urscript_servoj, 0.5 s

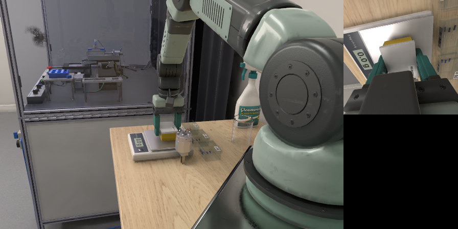R joints 36 64 -9 75 12 41 -4, 440 -415 63, 0 0 -100, -71 -70 0, 60. Camera 4 327 465, 46 -81 -37, -86 -50 4
servoj([0.6296, 1.1221, -0.1558, 1.3137, 0.2170, 0.7236, -0.0710])
rq_move(91)

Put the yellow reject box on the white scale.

servoj([0.6303, 1.1285, -0.1550, 1.3114, 0.2175, 0.7196, -0.0713])
rq_move(99)
